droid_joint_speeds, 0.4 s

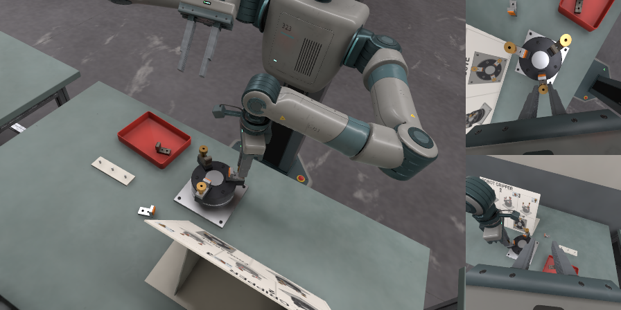R joints 101 39 -59 133 -103 101 73, 555 -129 355, 69 20 -69, 27 -96 -1, 44. L joints 93 24 -81 100 94 -100 -159, 587 71 145, 0 0 -100, -83 -56 0, 24. Torso joints 654. Base. Camera 1063 237 805, -58 -25 -77, -52 84 12

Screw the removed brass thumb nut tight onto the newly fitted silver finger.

[0.00, 0.00, 0.00, 0.00, 0.00, 0.00, 0.00, 0.66, 0.00, 0.00, 0.00, 0.00, 0.00, 0.00, 0.00, 0.74, 0.000, 0.000, 0.000, 0.000]
